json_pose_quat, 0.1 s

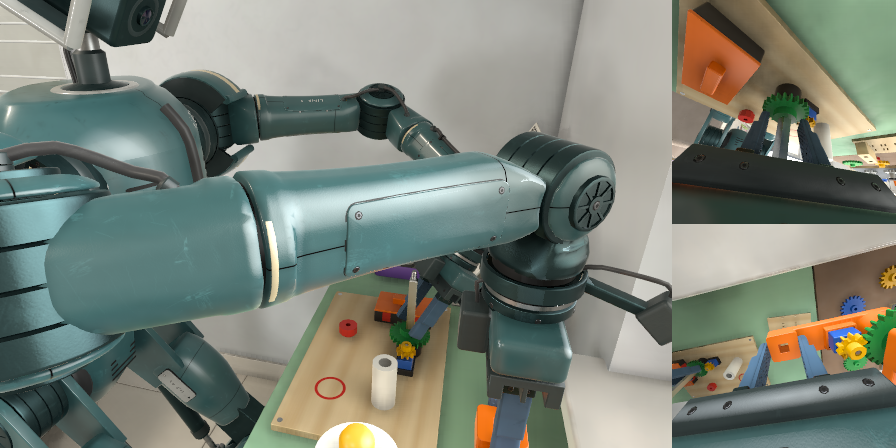R 541 -208 933, 0 0 -100, 0 -100 0, 39. L 437 108 789, -47 -27 -84, 50 -87 0, 40. Base. Camera 483 -530 1253, -23 88 -42, 97 25 0
{"right": {"position": [0.541, -0.208, 0.933], "rotation": [0.001, -1.000, 0.000, 0.000], "gripper": 0.039}, "left": {"position": [0.437, 0.108, 0.789], "rotation": [0.074, 0.926, 0.247, -0.275], "gripper": 0.040}, "base": [0.000, 0.000, 0.000]}

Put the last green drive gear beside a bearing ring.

{"right": {"position": [0.541, -0.208, 0.934], "rotation": [-0.003, -1.000, 0.000, 0.001], "gripper": 0.029}, "left": {"position": [0.436, 0.107, 0.828], "rotation": [0.075, 0.926, 0.248, -0.274]}}
